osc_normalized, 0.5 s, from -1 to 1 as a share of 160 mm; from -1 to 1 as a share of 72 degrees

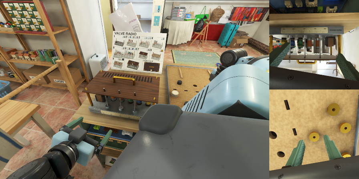R 77 -702 905, 0 0 -100, -49 87 0, 45. L 411 -170 954, 33 -83 -45, 94 26 20, 110. Base. Head -55 40. Camera 163 -70 1321, 44 -63 -64, -82 -57 0

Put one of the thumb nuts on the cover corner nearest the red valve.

[0.004, 0.006, -0.178, 0.000, 0.000, 0.000, 0.18, 0.000, 0.000, 0.000, 0.000, 0.000, 0.000, -1.00, 0.000, 0.000, 0.000, 0.000, 0.000]
